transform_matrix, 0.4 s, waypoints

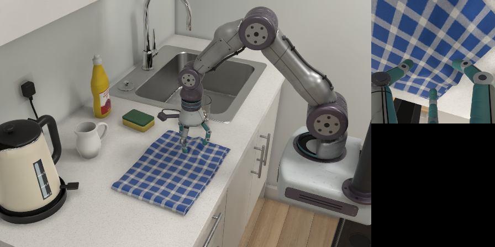R 427 48 38, -1 0 -100, -4 -100 0, 69, tips 0 -42 123, 35 20 123, -35 20 123. Camera 38 1003 781, 33 -77 -55, -92 -40 1
matrix: 0.999 -0.035 -0.013 0.427 -0.035 -0.999 -0.003 0.048 -0.013 0.003 -1.000 0.038; gripper: 0.069; thumb: 0.000 -0.042 0.123; index: 0.035 0.020 0.123; middle: -0.035 0.020 0.123

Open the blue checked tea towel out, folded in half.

matrix: 0.999 -0.035 -0.013 0.427 -0.035 -0.999 -0.004 0.049 -0.013 0.004 -1.000 0.023; gripper: 0.070; index: 0.036 0.020 0.123; middle: -0.036 0.021 0.123
